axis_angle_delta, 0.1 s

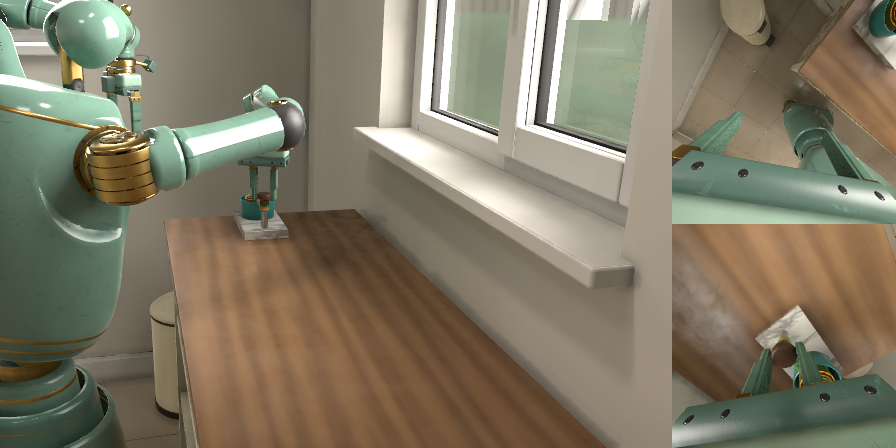R 567 10 104, 1 -1 -100, -65 76 -1, 33. L 366 303 246, 0 0 -100, 0 -100 0, 110. Base. Camera -349 -1295 541, 63 72 -30, 76 -65 3

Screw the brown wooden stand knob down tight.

right position: 0.0 0.0 0.1; rotation: 0.87 0.21 -0.45 0.3; gripper: 2.7
left position: 0.0 0.0 0.0
base: 0.0 0.0 0.0
